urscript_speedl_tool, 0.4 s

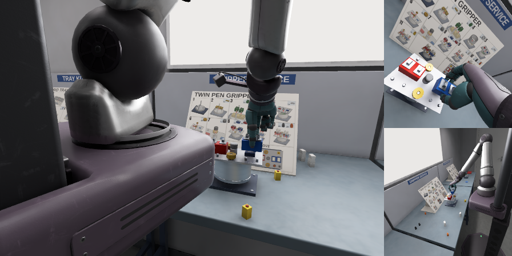R 175 167 557, 0 100 -1, 32 1 95, 30, tips 15 26 124, 24 70 125, 7 70 125, -10 42 56, -22 42 51. Base. Camera 311, 0 23 97, 100 -1 0

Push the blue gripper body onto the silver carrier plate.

speedl(in_tool([0.004, 0.006, 0.006, -0.02, 0.00, 0.03]), a=5)
rq_move(216)
set_thumb([0.000, 0.000, 0.000])
set_index([0.000, 0.000, 0.000])
set_middle([0.000, 0.000, 0.000])
set_ring([0.000, 0.000, 0.000])
set_little([0.000, 0.000, 0.000])
set_base([0.000, 0.000, 0.000])
